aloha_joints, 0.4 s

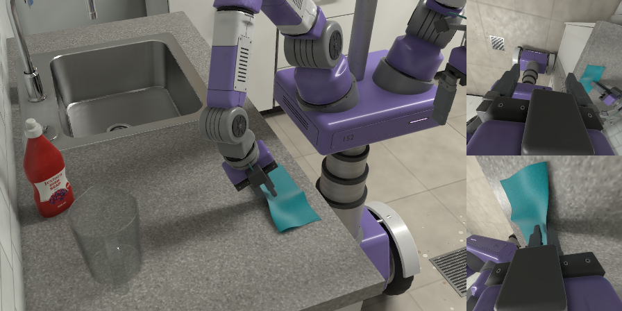R joints 51 19 2 113 3 52 -52, 277 -397 22, 0 42 -91, 0 -91 -42, 14. L joints -46 37 -10 76 -10 80 40, 422 -80 246, 0 0 -100, 0 -100 0, 94. Torso joints 242. Camera 990 -741 764, -73 27 -63, 36 93 -1
[-0.802, 0.648, -0.174, 1.319, -0.174, 1.400, 0.700, 1.00, 0.894, 0.328, 0.028, 1.971, 0.057, 0.905, -0.902, 0.15, 0.242]

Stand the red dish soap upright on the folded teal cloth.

[-0.802, 0.647, -0.174, 1.321, -0.174, 1.399, 0.700, 1.00, 0.898, 0.298, 0.026, 1.943, 0.057, 0.964, -0.906, 0.17, 0.242]
